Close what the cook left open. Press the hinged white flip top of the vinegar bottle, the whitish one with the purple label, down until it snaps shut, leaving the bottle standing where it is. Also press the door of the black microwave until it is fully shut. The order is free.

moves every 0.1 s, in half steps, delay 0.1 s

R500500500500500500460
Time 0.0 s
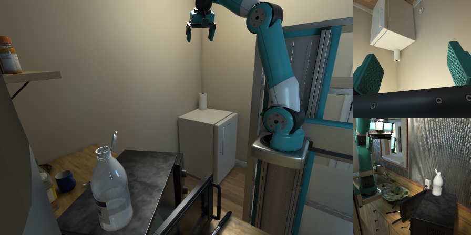C518 R528479470493588546401502483094e578470419

R487506489496498502460
R467516475488496505460
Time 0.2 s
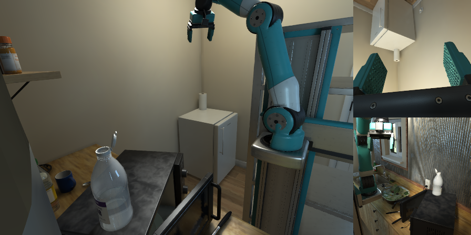C518 R528480470493589546402501483062e578470419

R443526455481494508460
R428534441475492512460
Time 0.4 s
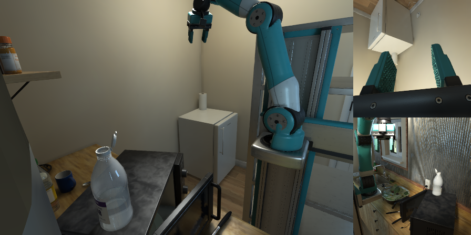C518 R522482466490591540402497481031e577470418

R421536427473490515469
R418538420471490515500
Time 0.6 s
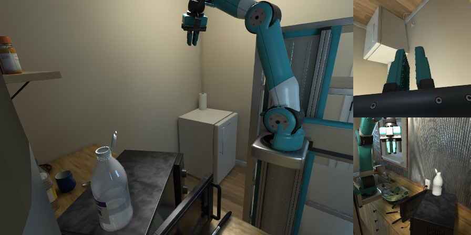C518 R514486458484594530403490478000e575470417

R420536417471490513500
R421536413471490513500
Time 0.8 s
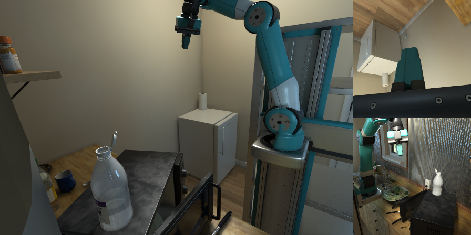C518 R506490450479596521404484476000e574470416

R425536409473492513500
R431534408473494511500e483502486
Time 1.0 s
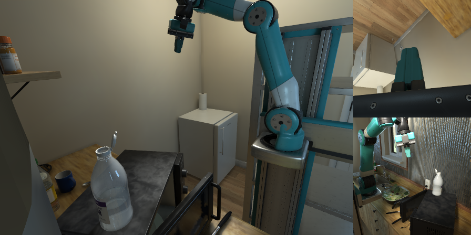C518 R498493441475596511406478475000e572471415

R430536402473494511500e495498474
R436534402475496511500
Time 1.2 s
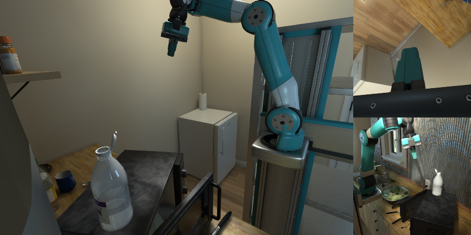C518 R491497431472596501407473476000e571470412

R442534401477496512500
R444536403477498510500
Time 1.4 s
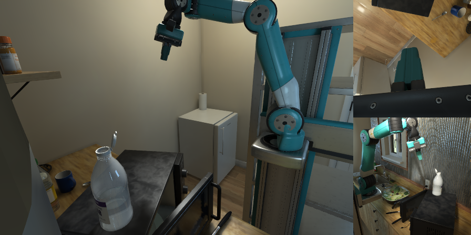C518 R483502419467594491409466477000e570470410

R452536398481498510500
R454538400481500510500
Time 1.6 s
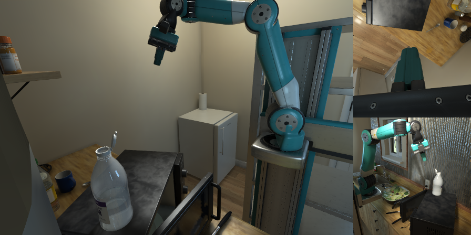C518 R480505411466593486409463479000e569470408

R460542395483500510500
R466544397485502510500
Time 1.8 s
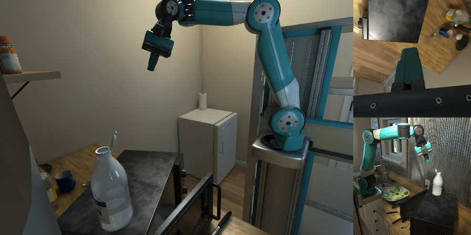C518 R475509400463591481411459481000e569470405

R472548396489502509500
R478550398491502509500
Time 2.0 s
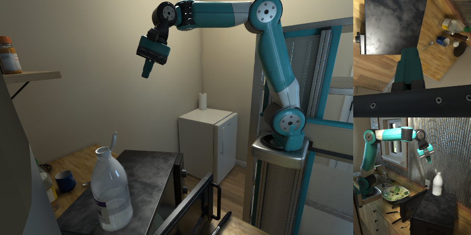C518 R472514390460589477412456484000e569470402

R484556399495502511500
R490558400497502512500
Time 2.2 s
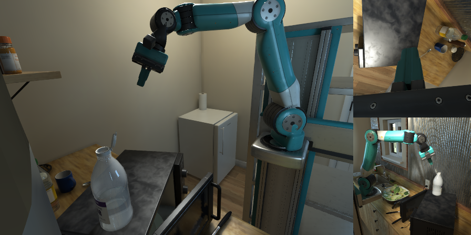C518 R470520380457587476413453486000e568470399

R501562403501502514500
R507566409505502514500
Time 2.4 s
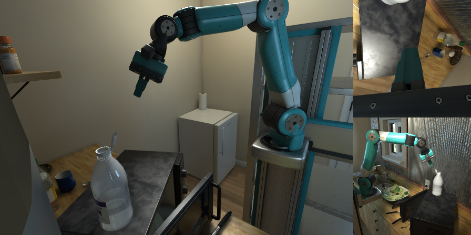C518 R470526369453585476415449486000e569470396

R512566416512500515500
R514566422514498519500
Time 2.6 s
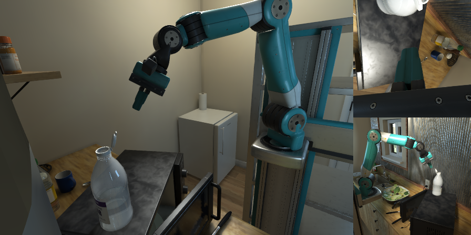C518 R471533361449583479418446484000e569470393

R508556437514498517500
R498540460509498511500
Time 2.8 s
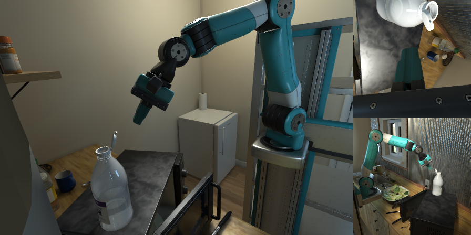C518 R472539354444581483421441481000e568471389

R492522481505498506500
R495510492
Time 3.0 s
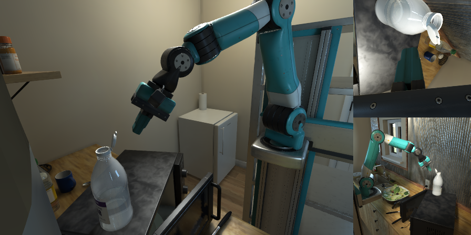C518 R471542352442580484423440479000e567471387

hold
hold
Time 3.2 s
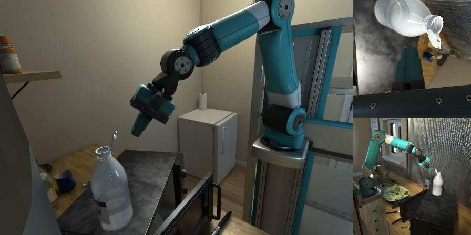C518 R471542351442580484423440479000e567472387

R496500498
R480504496
R461508494
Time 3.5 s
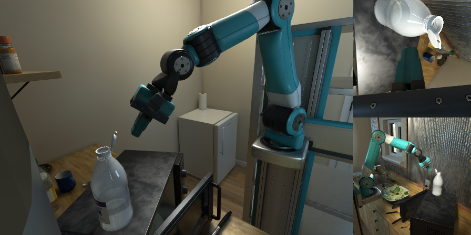C518 R471542351442580484423440479000e565472387

R451508491
R450502487
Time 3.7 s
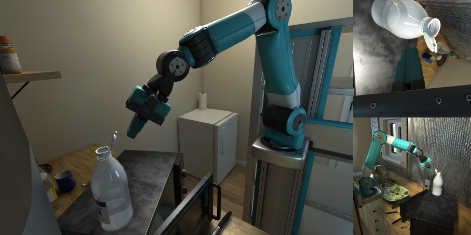C518 R466543350442580484423440479000e561474385

R450496483
R448496479
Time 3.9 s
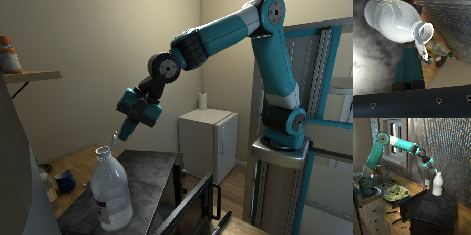C518 R461543349442580484423440479000e557476384

R452502481
R460508482
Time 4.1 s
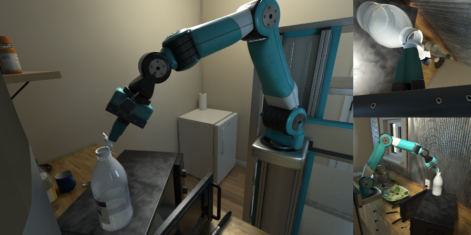C518 R455543347442580484423440479000e552479382

R468510485
R479514486
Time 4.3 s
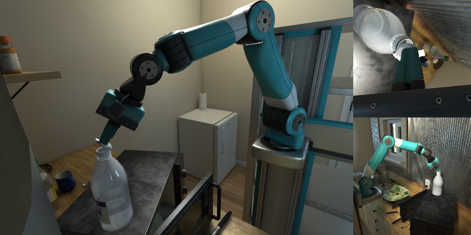C518 R451544345442580484423440479000e549481380

R491516491
R498518496
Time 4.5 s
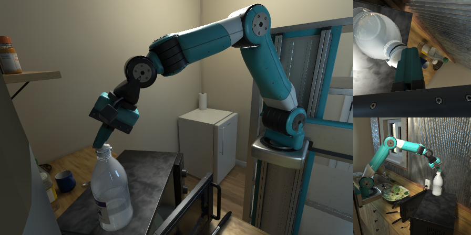C518 R450545344442580484423440479000e548482380

R500512500
hold
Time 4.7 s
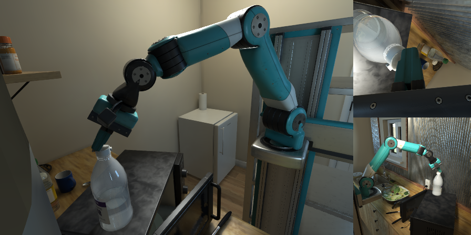C518 R450546344441579484423439479000e548482380

hold
R500494500
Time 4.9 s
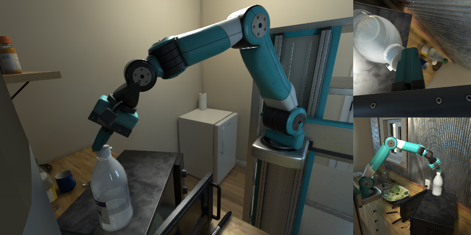C518 R450546344441579484423439479000e548482380

R504482502
R531480507502504498500
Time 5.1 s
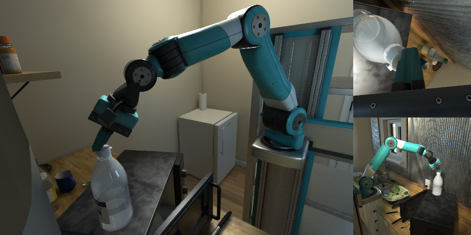C518 R450545344442580484423440479000e548482380

R564490514500508498500
R590510517500510498500
